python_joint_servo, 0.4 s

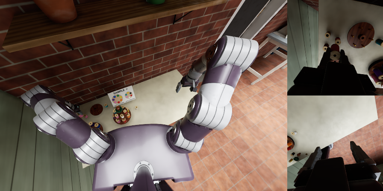R joints 25 17 22 106 0 35 -25, 385 -339 1132, 0 0 -100, 0 -100 0, 94. L joints 48 56 30 69 1 25 -30, 361 517 917, 2 1 -100, 32 -95 0, 31. Torso joints 881. Base. Camera 9 -6 1740, 51 -5 -86, -10 -100 0
right.servo_j([0.436, 0.301, 0.375, 1.853, -0.001, 0.613, -0.435])
right.gripper.move(0.094)
left.servo_j([0.834, 0.972, 0.526, 1.197, 0.021, 0.429, -0.531])
left.gripper.move(0.031)
torso.move(0.881)
base.move(0.000, 0.000, 0.000)

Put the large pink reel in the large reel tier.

right.servo_j([0.435, 0.301, 0.376, 1.852, -0.001, 0.612, -0.435])
left.servo_j([0.922, 0.724, 0.691, 1.501, 0.013, 0.221, -0.490])
left.gripper.move(0.022)
